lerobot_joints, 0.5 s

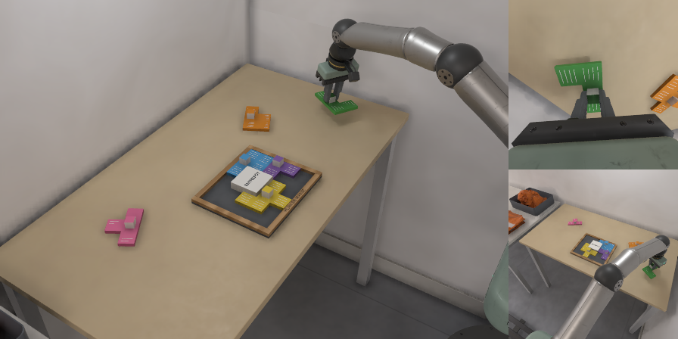R joints 7 53 -19 54 14 64 10, 731 -207 74, 17 -10 -98, 53 85 0, 21. Torso joints 384. Base. Camera 126 1115 965, 43 -64 -63, -83 -55 -1
{"j1.pos": 7.4, "j2.pos": 53.1, "j3.pos": -18.6, "j4.pos": 54.3, "j5.pos": 13.6, "j6.pos": 63.5, "j7.pos": 9.8, "grip.pos": 19, "t1.pos": 384.2, "forward.pos": 0.0, "left.pos": 0.0, "turn_left.pos": 0.0}

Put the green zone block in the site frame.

{"j1.pos": -3.9, "j2.pos": 45.7, "j3.pos": -19.6, "j4.pos": 64.8, "j5.pos": 12.5, "j6.pos": 61.1, "j7.pos": 11.0, "grip.pos": 0, "t1.pos": 384.7, "forward.pos": 0.0, "left.pos": 0.2, "turn_left.pos": 0.0}
